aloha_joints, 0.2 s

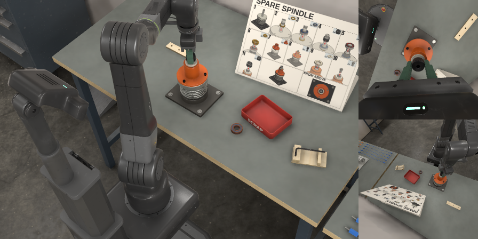R joints -26 17 87 0 76 81, 464 128 206, 0 0 -100, 82 58 0, 33. Torso joints 421. Base. Camera -405 -671 1349, 43 45 -78, 64 -77 -9
[-0.460, 0.305, 1.515, 0.001, 1.321, 1.414, 0.30, 0.421, 0.000, 0.000, 0.000]

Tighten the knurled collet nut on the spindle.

[-0.461, 0.305, 1.516, 0.001, 1.320, 1.930, 0.01, 0.421, 0.000, 0.000, 0.000]
